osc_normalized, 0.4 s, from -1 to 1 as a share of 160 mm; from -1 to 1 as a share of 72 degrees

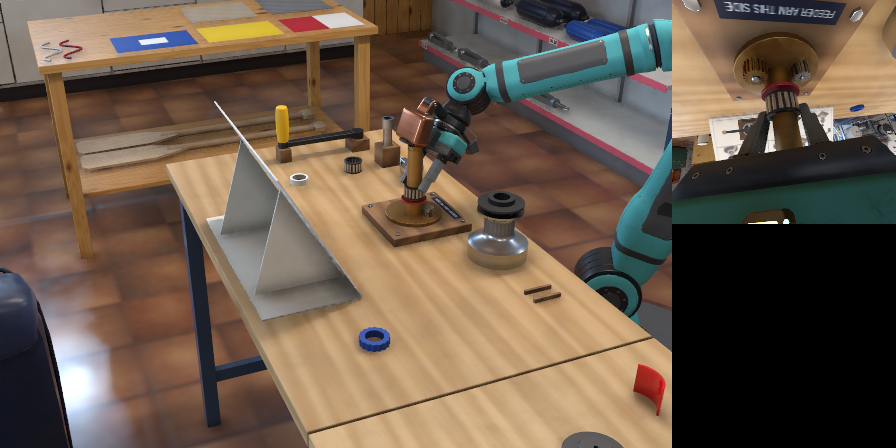R 504 -41 914, 58 35 -74, -52 86 0, 43. Camera 884 1492 1648, -12 -88 -47, -99 15 -2

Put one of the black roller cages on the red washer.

[-0.001, 0.001, -0.007, -0.003, 0.001, 0.000, 0.40]
